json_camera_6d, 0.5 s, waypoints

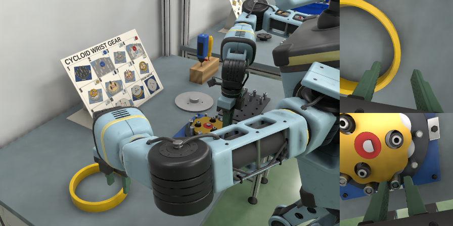R 205 37 1085, 1 84 55, 55 -46 70, 24. L -141 197 841, 0 84 55, 84 30 -46, 47. Base. Camera 688, 0 -84 -54
{"right": {"position": [0.205, 0.037, 1.085], "rotation": [-0.838, -0.293, 0.460, 0.545, -0.460, 0.701], "gripper": 0.024}, "left": {"position": [-0.141, 0.197, 0.841], "rotation": [0.546, -0.457, 0.702, 0.838, 0.297, -0.458], "gripper": 0.047}, "base": [0.000, 0.000, 0.000]}

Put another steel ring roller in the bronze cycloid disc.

{"right": {"position": [0.302, -0.066, 1.223], "rotation": [-0.838, -0.293, 0.460, 0.545, -0.459, 0.701], "gripper": 0.024}, "left": {"position": [-0.141, 0.197, 0.841], "rotation": [0.546, -0.457, 0.702, 0.838, 0.297, -0.458], "gripper": 0.047}, "base": [0.000, 0.000, 0.000]}
